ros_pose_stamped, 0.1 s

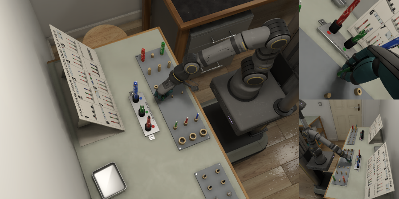R 454 -49 893, 1 0 -100, 100 1 1, 3, tips 12 32 104, 18 49 105, 3 46 105. Base. Camera 776 476 2148, -19 -39 -90, -92 38 3
pose: {position: {x: 0.4545, y: -0.0494, z: 0.8926}, orientation: {x: 0.705, y: 0.709, z: 0.005, w: 0.006}}
gripper: {position: 0.0033}
thumb: {thumb_x: 0.0125, thumb_y: 0.0316, thumb_z: 0.1043}
index: {index_x: 0.0181, index_y: 0.0487, index_z: 0.1052}
middle: {middle_x: 0.0029, middle_y: 0.0461, middle_z: 0.1055}
base: {forward: 0.0000, left: 0.0000, turn_left: 0.000}

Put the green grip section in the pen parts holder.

pose: {position: {x: 0.4546, y: -0.0491, z: 0.8946}, orientation: {x: 0.705, y: 0.710, z: 0.005, w: 0.006}}
gripper: {position: 0.0000}
thumb: {thumb_x: 0.0136, thumb_y: 0.0413, thumb_z: 0.1014}
index: {index_x: 0.0173, index_y: 0.0399, index_z: 0.1021}
middle: {middle_x: 0.0034, middle_y: 0.0439, middle_z: 0.1044}
